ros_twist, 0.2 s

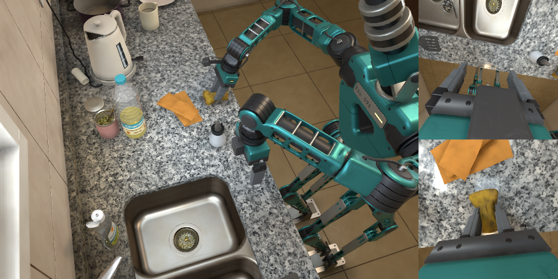R 440 -360 923, 35 0 -94, 0 -100 0, 32. L 497 79 1136, 0 0 -100, 0 -100 0, 94. Camera 728 509 1929, -16 -55 -82, -96 29 -1

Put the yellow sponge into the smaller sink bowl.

right_twist: {linear: {x: -0.002, y: 0.214, z: 0.001}, angular: {x: 0.00, y: 0.00, z: 0.00}}
right_gripper: {position: 0.030}
left_twist: {linear: {x: 0.000, y: 0.001, z: 0.000}, angular: {x: 0.00, y: 0.00, z: 0.00}}
left_gripper: {position: 0.094}
